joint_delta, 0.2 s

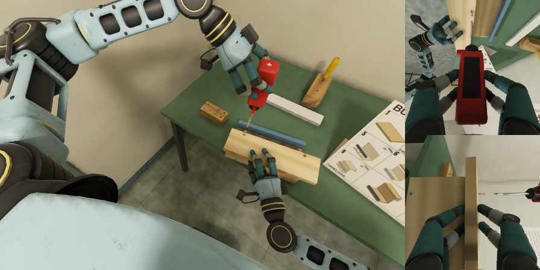R joints 32 43 -95 114 107 53 -67, 421 -7 164, 84 54 0, 0 0 100, 16, tips 18 -17 131, 19 16 131, -19 18 132, -19 -15 131. L joints 88 54 -75 109 115 -61 -120, 470 56 389, 11 -72 -68, 99 14 1, 34, tips 18 24 129, 19 -27 130, -19 -28 130, -19 23 130. Torso joints 761. Base. Head 27 56. Camera 117 32 668, 49 25 -83, 45 -89 0

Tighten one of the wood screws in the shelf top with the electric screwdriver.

R500500500500500500501493t500505498i500491496m500492496r500509497 L501500501500501499500485t500464481i501553463m501552465r501450463 B500500500
